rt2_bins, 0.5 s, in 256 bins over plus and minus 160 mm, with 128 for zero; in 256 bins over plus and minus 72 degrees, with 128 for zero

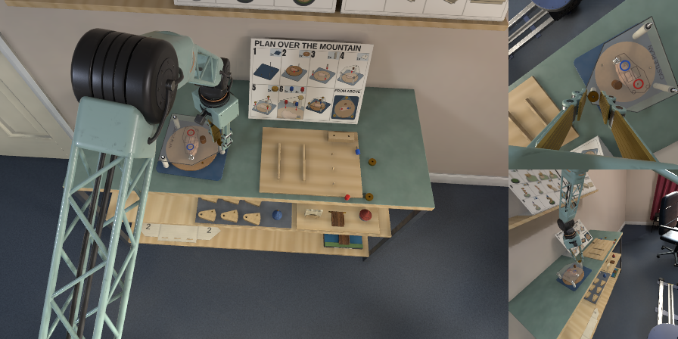R 894 -148 916, 0 -1 -100, 66 75 -1, 34. Base. Camera 219 -289 2021, 46 2 -89, 6 -100 1

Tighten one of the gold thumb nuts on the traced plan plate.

0 128 128 128 128 128 128 224 128 128 128
